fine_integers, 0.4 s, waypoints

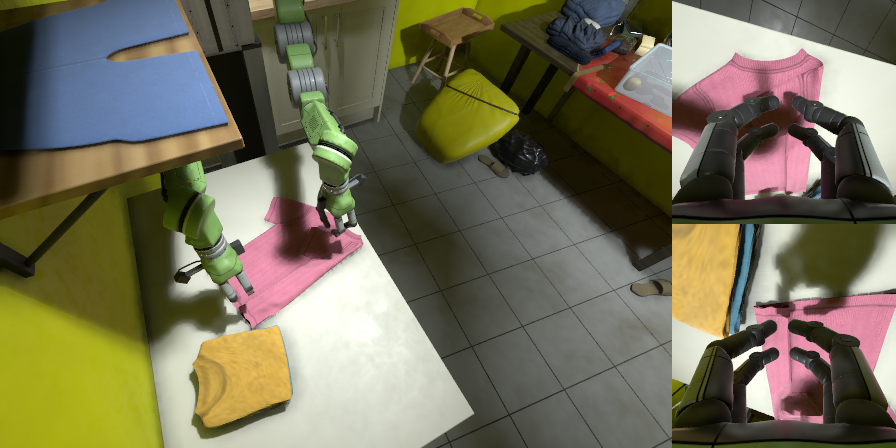R 721 -181 86, 24 5 -97, -95 -22 -24, 11, tips 18 -15 144, 18 12 144, -18 14 144, -18 -14 144. L 648 105 87, 6 1 -100, 97 22 6, 13, tips 18 16 144, 18 -13 144, -18 -14 143, -18 13 144. Base. Camera 1058 -99 792, -49 24 -84, 41 91 2
72079,-18098,8645,-23045,18357,-2298,1100,1827,-1456,14431,1842,1244,14368,-1842,1398,14397,-1842,-1397,14398,64785,10513,8682,19350,24214,711,1285,1820,1574,14431,1842,-1312,14365,-1842,-1366,14343,-1842,1252,14380,0,0,0

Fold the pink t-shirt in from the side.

64135,-20974,7075,-24668,18598,-579,2561,1827,-2124,14675,1842,2087,14690,-1842,2061,14651,-1842,-2060,14652,51821,3086,7309,18844,24956,377,2755,1820,2193,14668,1842,-2157,14674,-1842,-2165,14657,-1842,2184,14693,4,-1,0
